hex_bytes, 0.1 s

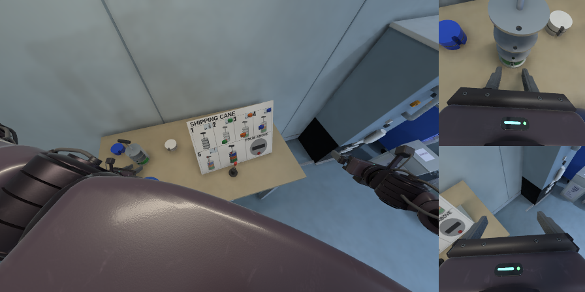R 486 485 232, 29 64 71, 93 0 -37, 110. L -439 717 294, 12 72 69, 99 0 -17, 44. Base. Camera 751, 0 86 51, 100 0 0

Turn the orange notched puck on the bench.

8008008008008008000008147E774C8197937E243D800800800
